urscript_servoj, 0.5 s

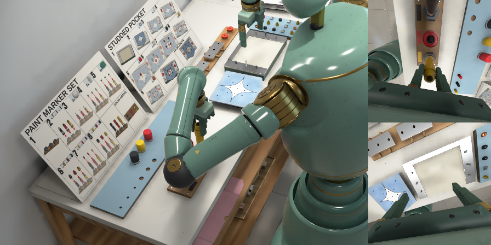R joints 103 54 -90 115 126 -110 96, 466 -242 143, 0 0 -100, 0 -100 0, 110. L joints 61 55 -48 135 135 -142 -148, 375 242 118, -1 0 -100, 100 -5 -1, 28. Torso joints 249. Base. Camera -441 1212 1379, 48 -54 -69, -81 -58 -11
servoj([1.7920, 0.9475, -1.5770, 2.0042, 2.2017, -1.9184, 1.6750]) # right
rq_move(0) # right
servoj([1.0580, 0.9683, -0.8324, 2.3559, 2.3501, -2.4856, -2.5827]) # left
rq_move(189) # left
set_torso([0.249])
set_base([0.000, 0.000, 0.0000])

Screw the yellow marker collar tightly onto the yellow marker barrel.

servoj([1.0541, 0.9699, -0.8302, 2.3569, 2.3482, -2.4846, -2.5852]) # left
rq_move(164) # left
set_base([0.000, 0.000, -0.0001])
